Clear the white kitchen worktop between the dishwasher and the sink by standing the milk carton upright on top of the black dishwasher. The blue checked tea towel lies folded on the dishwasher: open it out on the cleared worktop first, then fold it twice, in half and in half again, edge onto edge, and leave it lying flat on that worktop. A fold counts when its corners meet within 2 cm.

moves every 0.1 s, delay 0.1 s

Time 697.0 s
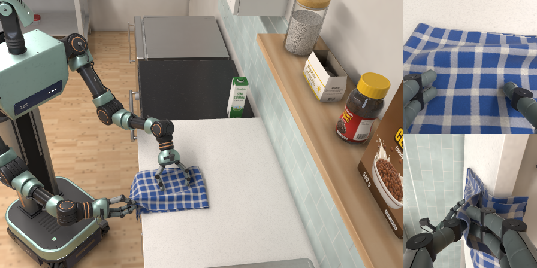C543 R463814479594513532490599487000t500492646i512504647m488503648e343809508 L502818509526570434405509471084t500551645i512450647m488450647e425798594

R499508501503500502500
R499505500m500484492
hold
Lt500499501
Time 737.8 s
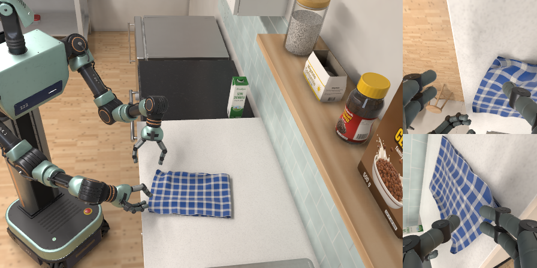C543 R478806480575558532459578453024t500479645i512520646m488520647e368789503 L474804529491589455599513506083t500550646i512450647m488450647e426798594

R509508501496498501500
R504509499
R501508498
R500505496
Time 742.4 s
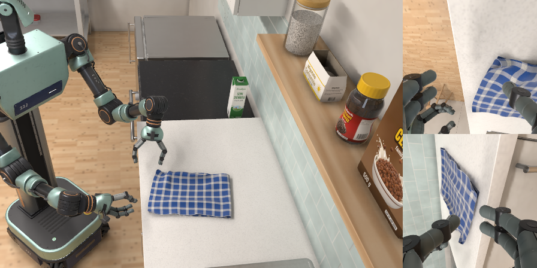C543 R463811477585541534463591482024t500479645i512520646m488520646e350804503 L474804529491589455599513506083t500550646i512450647m488450647e426798594

hold
R500498501497499499500
R501497501494498499500
R502496502491496499500t500503499i500497499m500498499
R503496503487494498500t500499500i500501500m500501500
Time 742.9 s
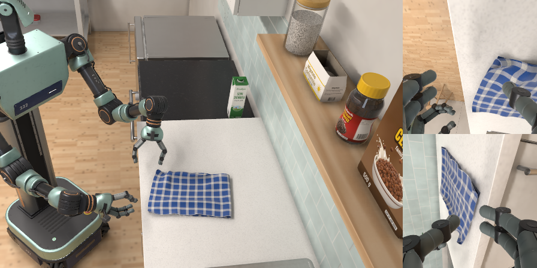C543 R463810477584542533464591477024t500479645i512520646m488520646e351803503 L474804529491589455599513506083t500550646i512450647m488450647e426798594

R504496504484493497500t500504499i500497499m500497499
R504495504483493497500t500500501i500500501m500500501
R504494503483493497500t500504499i500497499m500498499
R504494503483492497500t500499501i500500501m500500501
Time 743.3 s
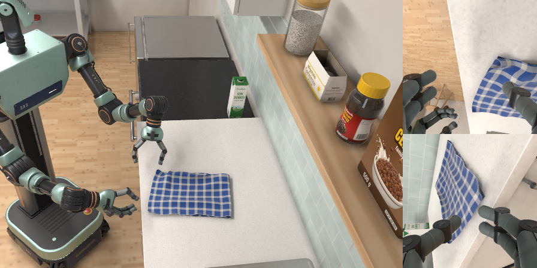C543 R465809478583546532471584454020t500481645i512518646m488518646e354802504 L474804529491589455599513506083t500550646i512450647m488450647e426798594

R504495503484492497500
R504496503484493497500i500501501m500502501
R504495504483493497500t500500501m500499500
R504495504483492497500t500501500i500499500m500499500
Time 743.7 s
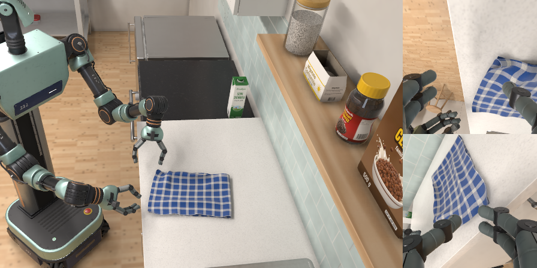C543 R467807479581550529481570432021t500481646i512518647m488519647e357800506 L474804529491589455599513506083t500550646i512450647m488450647e426798594

R505497503484492497500
R505499503484492498500m500499500
R506500503483491499500
R506501503484490499500
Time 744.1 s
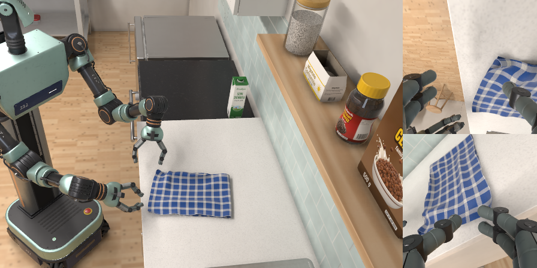C543 R470806480580554525493551414019t500481646i512518647m488518647e360799508 L474804529491589455599513506083t500550646i512450647m488450647e426798594

R507501503485490499500
R507503503484491500500i500499500m500499500
R507502503484491500500
R506502503484490499500
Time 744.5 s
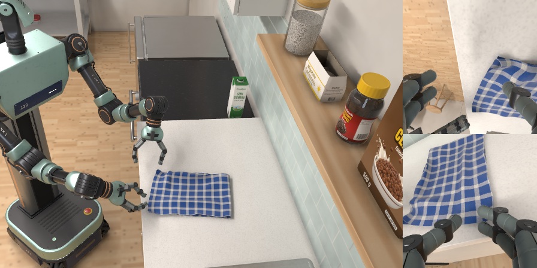C543 R473808481577560523507528404019t500481646i512517647m488517647e364796509 L474804529491589455599513506083t500550646i512450647m488450647e426798594

R506502503484490499500
R507502503484491499500t500501500
R507502502485491499500
R505504502487492500500
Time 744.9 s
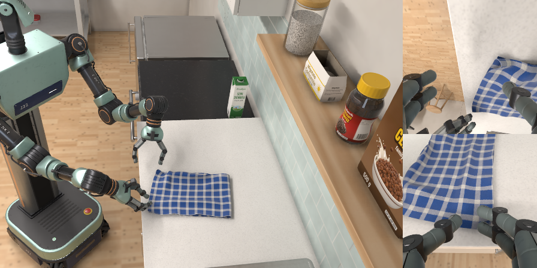C543 R477809482574564519522504402018t500482646i512517647m488517647e367793511 L474804529491589455599513506083t500550646i512450647m488450647e426798594

R504505501490494500500
R503506500493495499500
R502506498496497499500
R501505497498499500500
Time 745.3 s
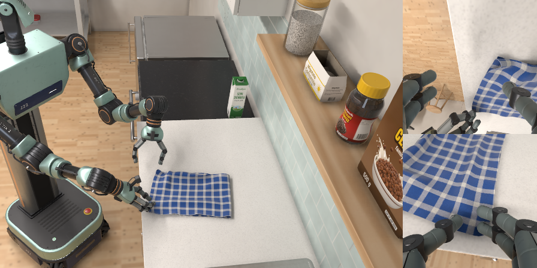C543 R479812482573567516532488406017t500482646i512517647m488517647e369792512 L474804529491589455599513506083t500550646i512450647m488450647e426798594

R500503496
R499503496
R499502497
R499501497
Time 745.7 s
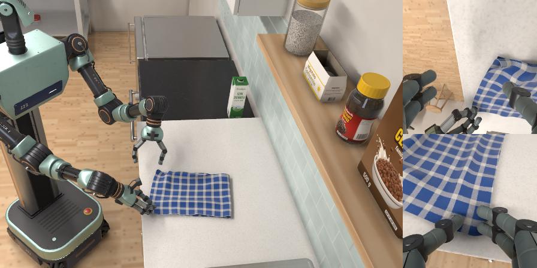C543 R480815481572567516533487406017t500482646i512517647m488517647e369791510 L474804529491589455599513506083t500550646i512450647m488450647e426798594

R499502497
R499502498
R499502499
R499501499
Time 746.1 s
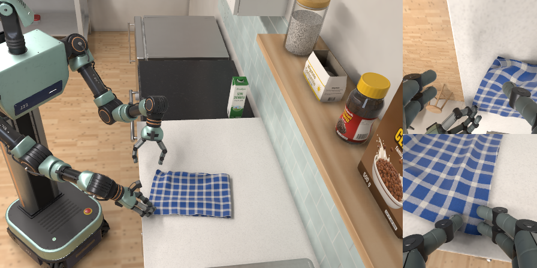C543 R480816479572567516533487406017t500482646i512517647m488517647e369791509 L474804529491589455599513506083t500550646i512450647m488450647e426798594

R499501499
R499501499499499499500
R499501499498498499500
R499501499498498500500
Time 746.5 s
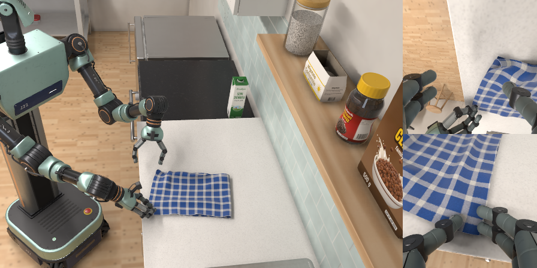C543 R480817479573567516533486407017t500482646i512517647m488517647e369791509 L474804529491589455599513506083t500550646i512450647m488450647e426798594

R499500500
hold
hold
hold
R499500500499499499500t500501500i500499500m500499500
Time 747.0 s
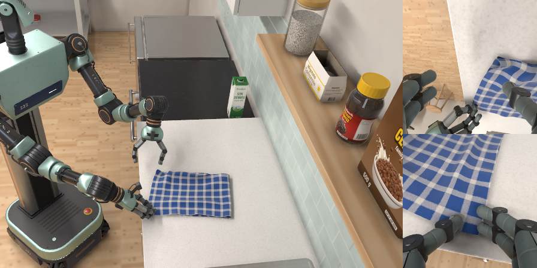C543 R480818478572567516535484408017t500482646i512517647m488517647e369791509 L474804529491589455599513506083t500550646i512450647m488450647e426798594

R499500501
R498499501499499500500t500506498i500495499m500496499
R499499502498498500500t500511496i500491497m500492497
R499499502t500516493i500487495m500487495
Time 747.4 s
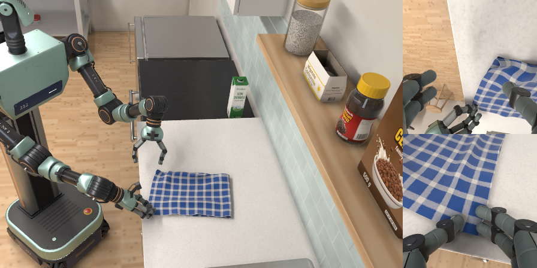C543 R480818478573567516536483408012t500486645i512514646m488515646e369791509 L474804529491589455599513506083t500550646i512450647m488450647e426798594

R499499502498498499500t500512495i500490496m500490496
Rt500505499i500496499m500495499
R498499502499499500500t500498502i500501501m500500501
R498499502499499500500t500497503i500502502m500501502
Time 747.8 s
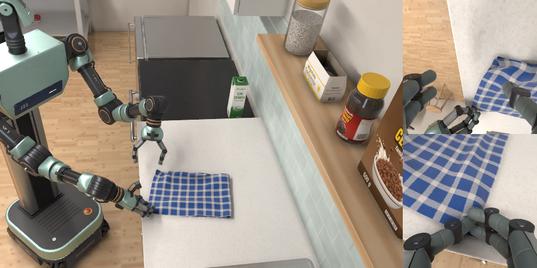C543 R480818479573567516538480410000t500496641i512506643m488507644e369791509 L474804529491589455599513506083t500550646i512450647m488450647e426798594

R499499501t500496502
R499499500499500500500t500497502i500502501m500501501
Rt500497501i500501501m500501501
Rt500498501i500501501
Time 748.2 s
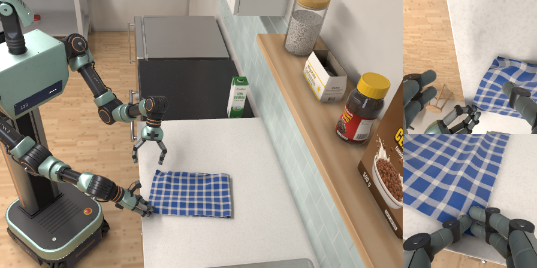C543 R480818479572567516539479410000t500493644i512508645m488508645e369791509 L474804529491589455599513506083t500550646i512450647m488450647e426798594

Rt500498501i500501501m500501501
hold
Rm500501500
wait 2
R499499501501501500500t500499501
R499499500502502500500t500497501i500502501m500502501
R499499500504503501500t500494501i500505501m500505501
R499498500505504501500t500493501i500506501m500506501
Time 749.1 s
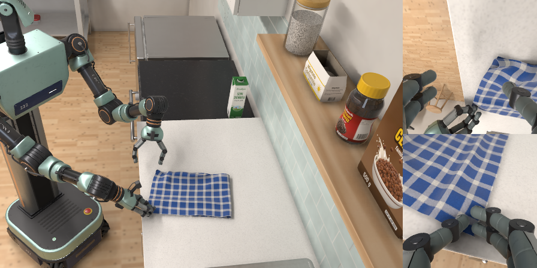C543 R480818479573567516538480409002t500490645i512509646m488509646e369791509 L474804529491589455599513506083t500550646i512450647m488450647e426798594

R500498500504504501500i500505500m500506501
R500498500504504501500t500496500m500504500
R499498500502502500500t500498500m500502500
R498499499499499499500t500499500
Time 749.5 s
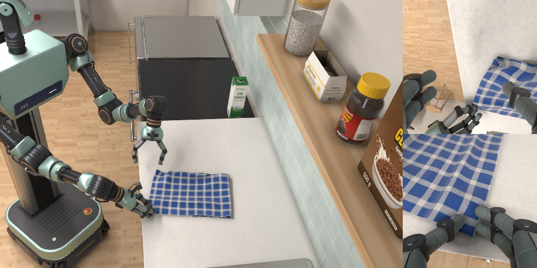C543 R480818479572567516532487406014t500484646i512515647m488515647e369791509 L474804529491589455599513506083t500550646i512450647m488450647e426798594

R498499499497497499500
R499499499496496499500
R499500500495495499500
R498500500494495499500t500501500
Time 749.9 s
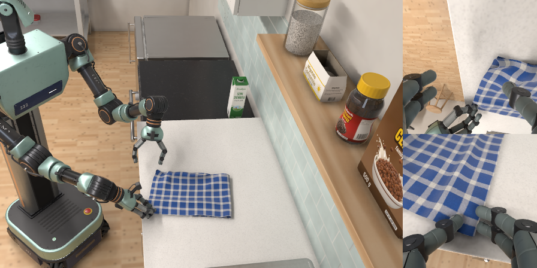C543 R480818478573567516535484408016t500483646i512515647m488516647e369791509 L474804529491589455599513506083t500550646i512450647m488450647e426798594

R498500500495496499500
R498501501496497499500
hold
Rt500499500
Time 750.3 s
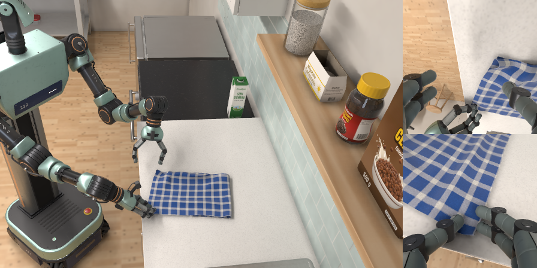C543 R480818478573567516541477412014t500484645i512515647m488516647e369791509 L474804529491589455599513506083t500550646i512450647m488450647e426798594

hold
hold
R498501500502502501500
R498501500504503501500t500501501i500497500m500497500
R498501501501500500500t500505498i500495498m500495498
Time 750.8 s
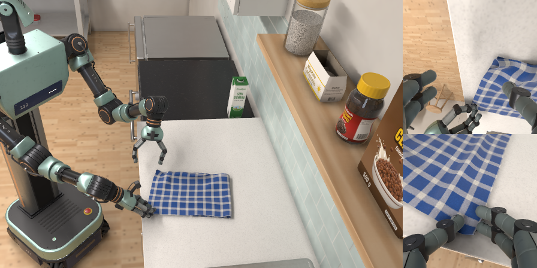C543 R480818479573567516540477411014t500485645i512515647m488516647e369791509 L474804529491589455599513506083t500550646i512450647m488450647e426798594

R498500502497497499500t500511495i500490496m500490496
R498500502t500516493i500487495m500487495
Rt500512495i500490497m500490497
Rt500506498m500494498
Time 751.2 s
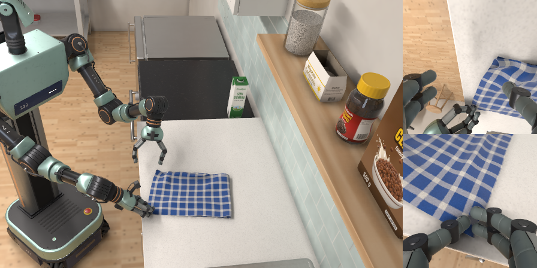C543 R479818479573567516541476412000t500494641i512507644m488508644e368792509 L474804529491589455599513506083t500550646i512450647m488450647e426798594

Rt500502500i500498500m500496499
Rt500499501i500500501m500498500
Rt500498502i500501501m500500501
Rt500497502i500502501m500501501
Rt500497502i500502501
Rt500497502
Ri500502501m500502501
Rt500498501
hold
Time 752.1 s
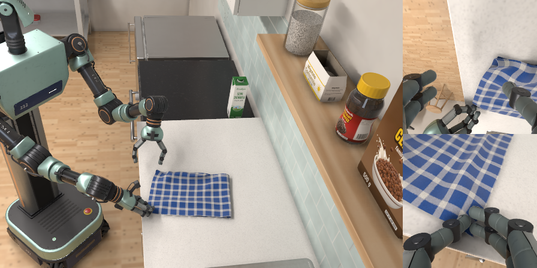C543 R479818479573567516541476412000t500492644i512508646m488507645e368792509 L474804529491589455599513506083t500550646i512450647m488450647e426798594

hold
R499499500t500499501
R499497500
R499494500t500498501i500502501m500503502
R498490501t500498500
R494487501t500490500i500510501m500510501
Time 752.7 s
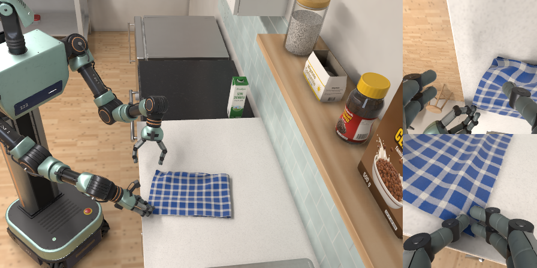C543 R479817479573567516541476412001t500490645i512509646m488509646e368792509 L474804529491589455599513506083t500550646i512450647m488450647e426798594

R489487499t500489500i500511500m500511500
R486488498502501500500m500509500
R485490498505502500500
R486493499509505501500
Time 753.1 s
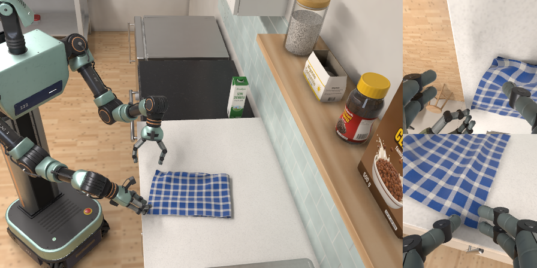C543 R475812478573566517540478411022t500480645i512519646m488519647e367793509 L474804529491589455599513506083t500550646i512450647m488450647e426798594

R489496499513507501500
R491497500515508500500
R492498501516508500500
R492499500516508501500
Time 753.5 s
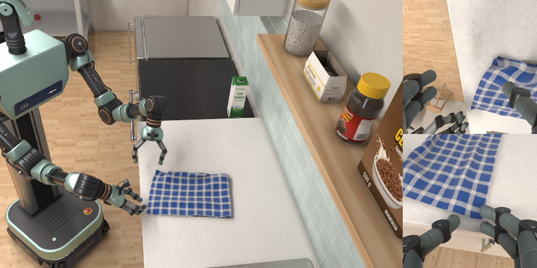C543 R470810478575563522530497405024t500479645i512520646m488520647e363796508 L474804529491589455599513506083t500550646i512450647m488450647e426798594

R492499500517508501500
R492498501517509500500
R492498501516509500500
R492498501516508500500
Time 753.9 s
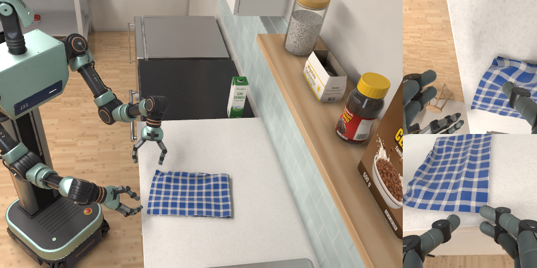C543 R467810478577557527517522404024t500479645i512520646m488520647e359799506 L474804529491589455599513506083t500550646i512450647m488450647e426798594

R492498500516508500500
R492499500516508501500
R492499501516508501500
R492499501515508500500
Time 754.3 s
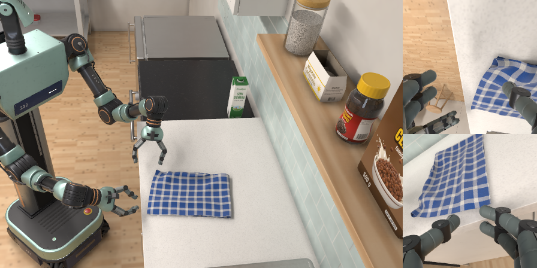C543 R464809478580551531505545411024t500479645i512520646m488520647e355801505 L474804529491589455599513506083t500550646i512450647m488450647e426798594

R493499501514508500500
R494498501512506500500
R496498501508504500500
R498499501504502500500
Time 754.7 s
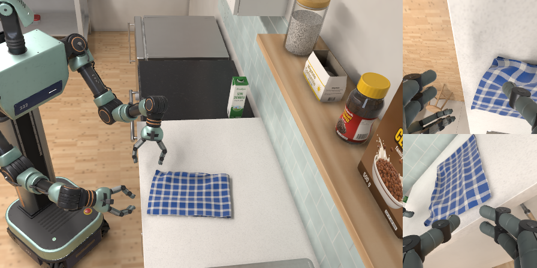C543 R462809479584545531496562421024t500479645i512520646m488520647e351804505 L474804529491589455599513506083t500550646i512450647m488450647e426798594

hold
hold
R499500500502500500500
R498501500505501500500
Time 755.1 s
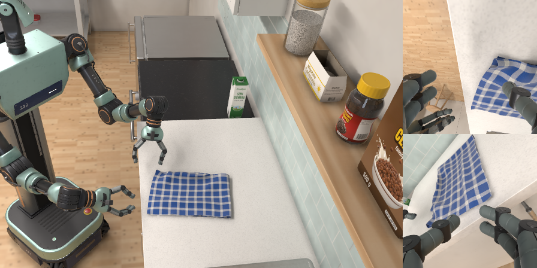C543 R462809479584544532496564423024t500479645i512520646m488520647e350804506 L474804529491589455599513506083t500550646i512450647m488450647e426798594

R499502500509502501500
R499503500513502501500
R499504499516503501500
R499505499517503501500
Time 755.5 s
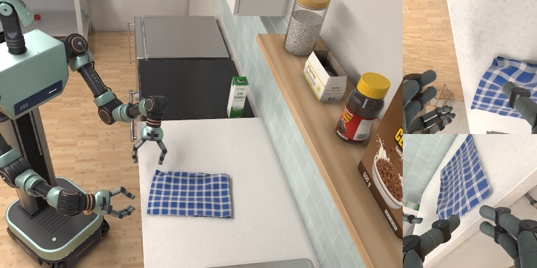C543 R461811479585539536493576435024t500479645i512520646m488520647e349804504 L474804529491589455599513506083t500550646i512450647m488450647e426798594

R499504500517503501500
R499504500516503501500
R499505500517503501500
R499505500517503500500
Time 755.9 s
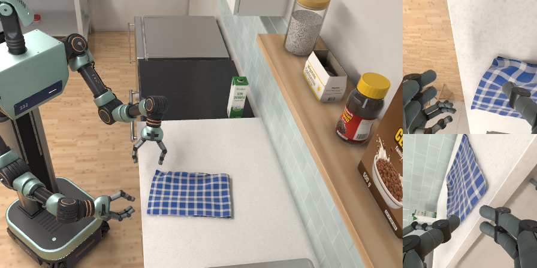C543 R461813478586531541489590457024t500479645i512520646m488520647e348804502 L474804529491589455599513506083t500550646i512450647m488450647e426798594

R499504500516503500500
R499505500517503501500
R499504500516503501500
R499504500514502501500
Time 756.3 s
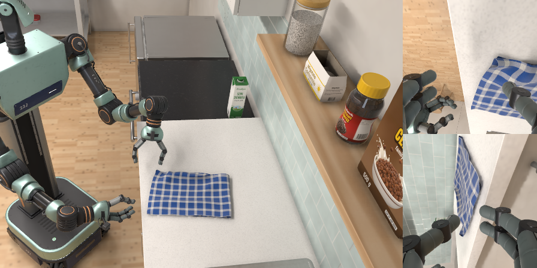C543 R462815478588520544487598482024t500479645i512520646m488520647e347804501 L474804529491589455599513506083t500550646i512450647m488450647e426798594

R499503501510501501500
R499501501507501500500
hold
hold
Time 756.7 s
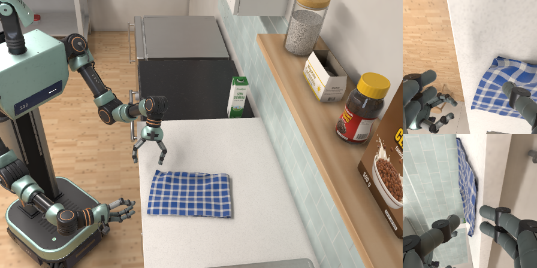C543 R462817478588514545486599497024t500479645i512520646m488520647e347804501 L474804529491589455599513506083t500550646i512450647m488450647e426798594

hold
L498501497499500500500
L498503493498500500500
L498506487496500500500
L497508482495500501500
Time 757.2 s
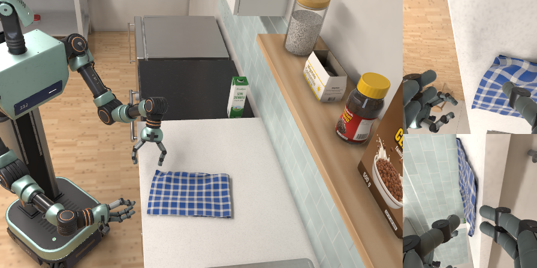C543 R462817478588514545486599497024t500479645i512520646m488520647e347804501 L473805527491588453599513506083t500550646i512450647m488450647e425798594

L496510480495500501500
L497511480495500500500
L497511485496500500500
L498510490
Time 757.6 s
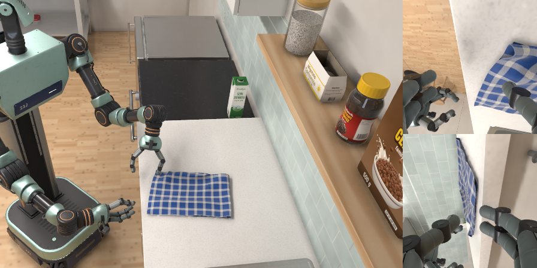C543 R462817478588514545486599497024t500479645i512520646m488520647e347804501 L472810518490584447599515504083t500550646i512450647m488450647e422798591

L499509494499500500500
L499508497
L499507499
L499505500
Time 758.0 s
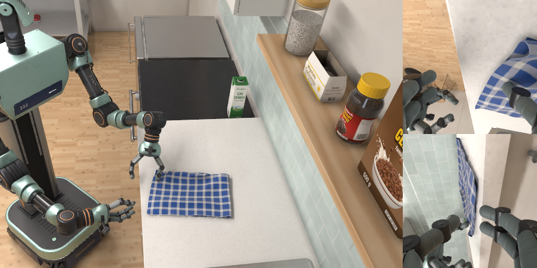C543 R462817478588514545486599497024t500479645i512520646m488520647e347804501 L472814515489583446599515504083t500550646i512450647m488450647e421799591

L499503500
hold
L499500501
L499499502
